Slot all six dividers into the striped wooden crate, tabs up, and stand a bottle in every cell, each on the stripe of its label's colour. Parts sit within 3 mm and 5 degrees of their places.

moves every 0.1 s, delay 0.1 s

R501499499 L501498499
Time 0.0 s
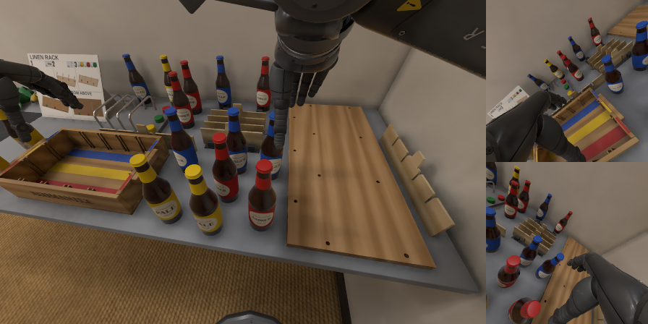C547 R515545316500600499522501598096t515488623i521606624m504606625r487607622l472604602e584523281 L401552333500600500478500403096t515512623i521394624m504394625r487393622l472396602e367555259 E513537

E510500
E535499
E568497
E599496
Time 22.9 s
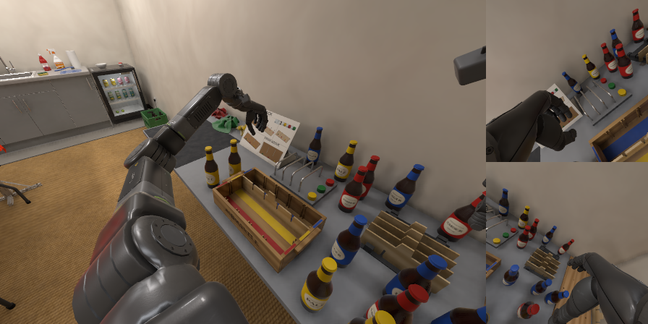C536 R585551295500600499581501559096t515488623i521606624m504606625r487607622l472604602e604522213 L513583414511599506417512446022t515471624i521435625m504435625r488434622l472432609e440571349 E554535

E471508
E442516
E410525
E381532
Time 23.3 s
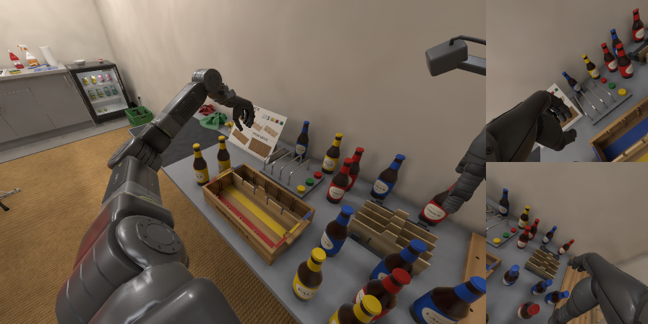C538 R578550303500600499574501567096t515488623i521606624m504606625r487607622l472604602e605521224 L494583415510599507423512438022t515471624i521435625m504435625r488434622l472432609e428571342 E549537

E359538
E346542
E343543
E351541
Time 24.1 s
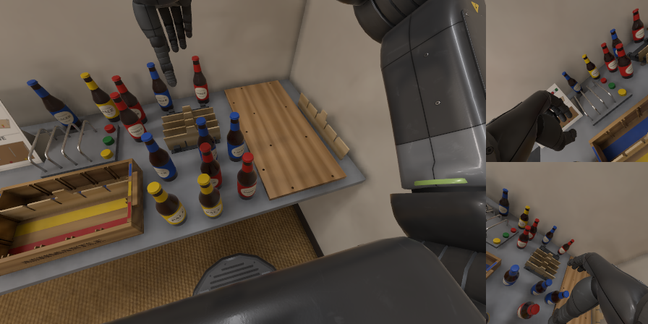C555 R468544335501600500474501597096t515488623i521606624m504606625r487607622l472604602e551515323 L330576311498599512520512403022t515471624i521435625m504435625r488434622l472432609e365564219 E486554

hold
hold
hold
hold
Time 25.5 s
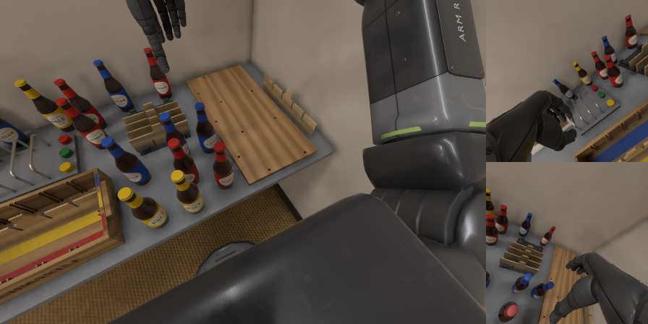C558 R466547341501600501480499598088t515495624i521596626m504600625r488599622l472601604e547513333 L337574291497600509541509409022t515471624i521435625m504435625r488434622l472432609e369567201 E474557

R541508530501517500500t500507500i500496500m500495500r500495500 L544499532498499499500
R541509530501517500500t500497499i500496500m500493500r500495500l501496502 L544499532498499499500
R541509530501517500500t500491498i500495500r500495500l501496502 L545498533498499499500
R541510531501517499500i500495500m500493500r500495500l501495502 L544497533498498500500
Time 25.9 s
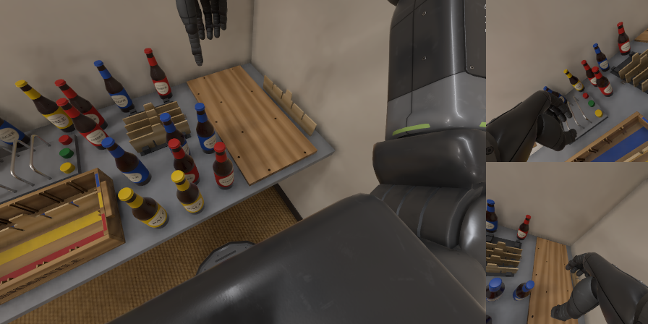C558 R481551353501600502504498600076t515501625i521592625m504593625r488593622l472594607e559513333 L354575304498600506543507410022t515471624i521435625m504435625r488434622l472432609e370571214 E474557

R540511530502517499500i500495500r500495500l500496501e522503497 L544497533
R540513530502517500500i500495500m500493500r500495500l500495501e521499494 L544497533499499500500
R539514529502517500500i500495500r500495500 L544497532499499499500
R539516530501517500500i500495500m500495500r500495500l500496500 L545497532498499499500
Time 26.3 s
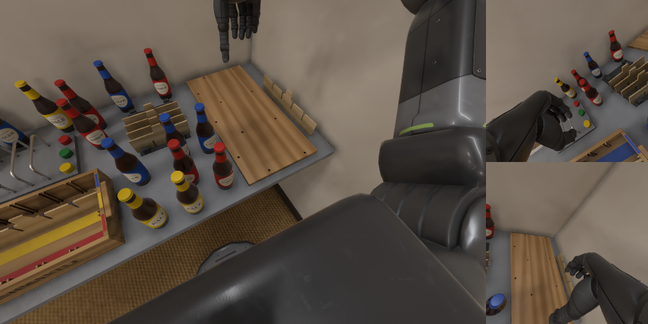C558 R497556365502600503527496596079t515492624i521586625m504586625r488586622l473588609e568515331 L370574317498600504545505411022t515471624i521435625m504435625r488434622l472432609e372573230 E474557

R538518530501516499500i500495500m500495500r500495500l500496500 L544498533498498499500
R537521531501515499500i500495500m500495500r500495500l500495500 L544501534
R535522530502514499500i500495500m500495500r500495500 L543502534498499499500
R534523529502514499500i500495500m500495500r500495500l500497500 L542504533498499499500
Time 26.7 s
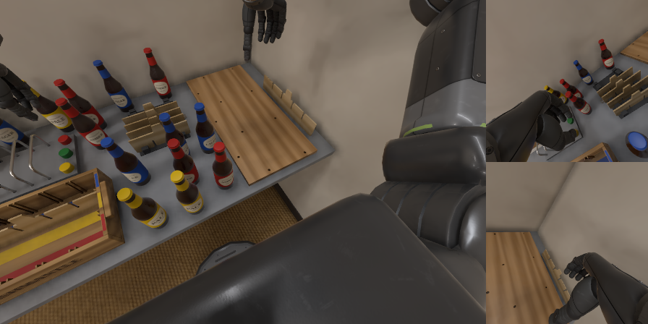C558 R511563378503600504547495588073t515492624i521579625m504579625r488580622l473582610e574519331 L387574330499600502547502412022t515471624i521435625m504435625r488434622l472432609e379572247 E474557

R533524528502515499500i500495500m500495500r500495500l500497500 L541506533
R532525528501515499500i500495500m500495500r500495500l500495500 L540509533
R531526529501514499500i500495500m500495500r500495500l500497500e499511504 L538510534
R530526529502514498500t500510502i500498500m500499500r500494500l500493500 L537512534t500499500r500501500l500501500
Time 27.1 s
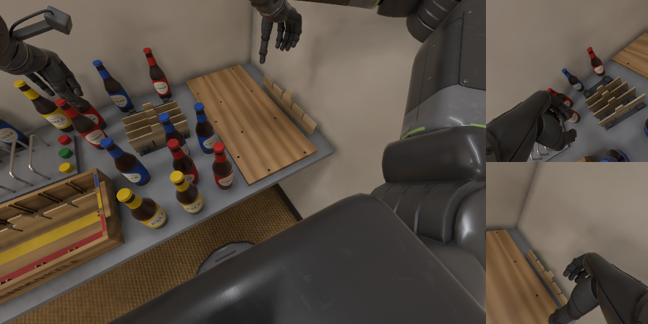C558 R524573390505600505564493577067t515491624i521573625m504573625r488574622l473578610e577525332 L404577344500600499548499412022t515471624i521435625m504435625r488434622l472432609e388572262 E474557

R530527528502514498500t500505501i500498500m500498500r500498500l500500499 L536515534m500501500
R530528527502515499500t500509500i500495500m500495500r500495500l500495500 L534518532e527499523
R529530526502515499500t500509499r500496500l500496500 L528524527
R526531524502514499500t500510499i500495500m500495500r500496500 L522530521
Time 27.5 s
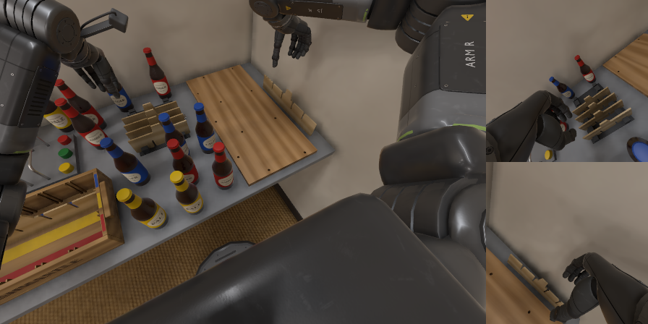C559 R537585401508600505577491563056t515498625i521569625m504570625r488569622l473574609e575530334 L418583357500600499547499412020t515471624i521435625m504435625r488435622l472433609e399571273 E474557

R520532517501510499500t500511500l500496500 L514535513
R514531511t500513500 L507535506
R508531506t500515500 L503535501
R506532503501500500500t500515500 L501536499
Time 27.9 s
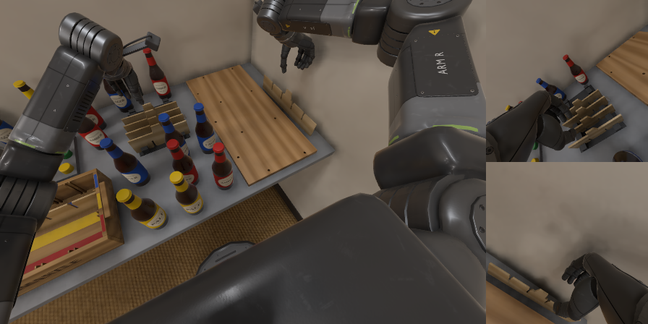C559 R545598409510599504585490551038t515512624i521565625m504565625r488565622l472568609e572537336 L425596364500600499547499412020t515471624i521435625m504436625r488435622l472433609e405576275 E474557

R504532501t500508500i500499500m500499500 L499536498
R503531500t500509498i500495498m500497499 L499535498
R502526500t499502500i501500500m499500500 L499528498
R501518500t500503500i500499500m500499500 L500519499
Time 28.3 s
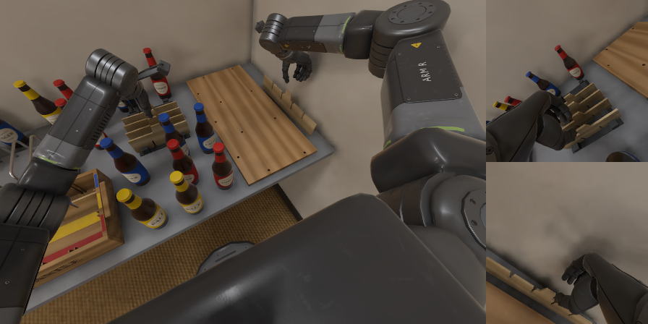C558 R547610411509599505585489551024t516525624i521564625m504564625r488565622l472567609e571543337 L425609364500600500547500412020t515471624i521435625m504436625r488435622l472433609e406584272 E474557

R501509499t501510498i500496499m500498499 L500509499
Rt500499500i500501500m500501500 L500503499
Rt500500501
hold
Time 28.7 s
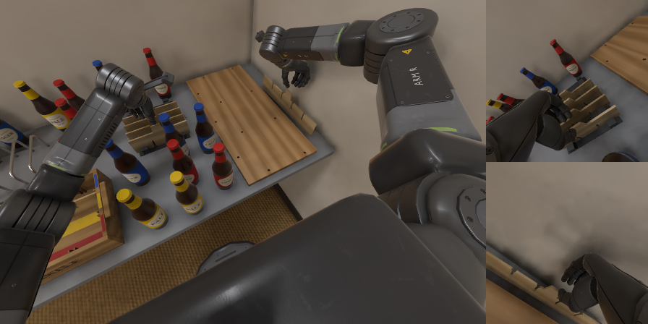C559 R548617411510599505585489551013t516533623i521560624m504562624r488565622l472567609e570546338 L425616364500600500547500412020t515471624i521435625m504436625r488435622l472433609e407586271 E474557

hold
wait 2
R499497498 L498499498
R499496497
hold
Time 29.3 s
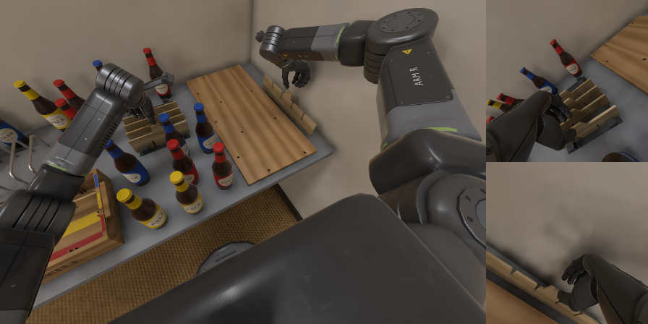C559 R548617411510599505585489551019t515530625i521564625m504564625r488565622l472567609e570545338 L425616364500600500547500412020t515471624i521435625m504436625r488435622l472433609e407586271 E474557

hold
hold
hold
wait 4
Le496493501
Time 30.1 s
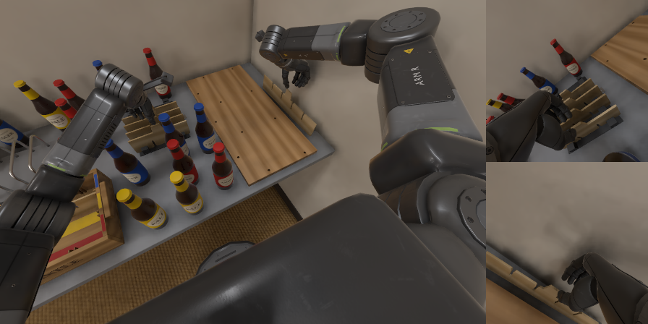C558 R548616411509599505585489551019t515530625i521564625m504564625r488565622l472567609e570545338 L424616364500600500547500412020t515471624i521435625m504436625r488435622l472433609e406586270 E474557

Le489484501
Le485477502
R499499499 Le484474502
Le486472503
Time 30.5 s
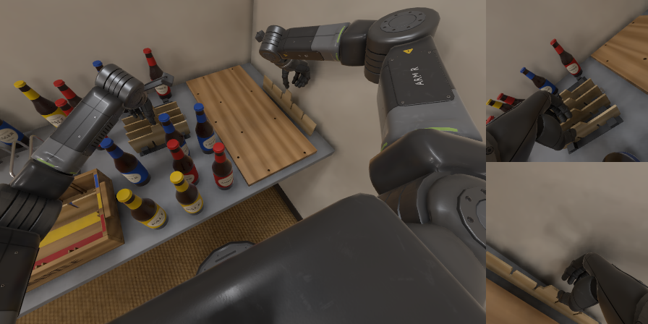C558 R548616411509599505585489551019t515530625i521564625m504564625r488565622l472567609e570545338 L425616364500600500547500412020t515471624i521435625m504436625r488435622l472433609e403582271 E474557

Le488472503
Le490471503
Le492470504
Le495473503
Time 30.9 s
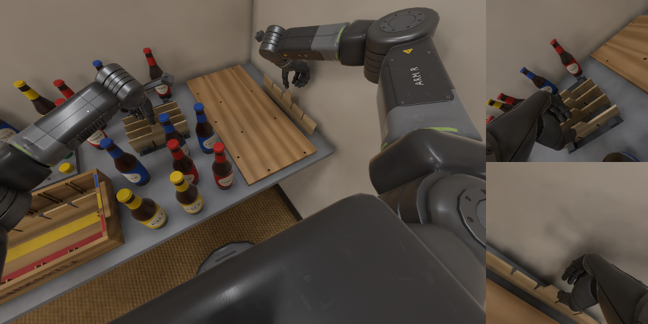C559 R548616411509599505585489551019t515530625i521564625m504564625r488565622l472567609e570545338 L425616364500600500547500412020t515471624i521435625m504436625r488435622l472433609e398570272 E474557

hold
hold
hold
hold
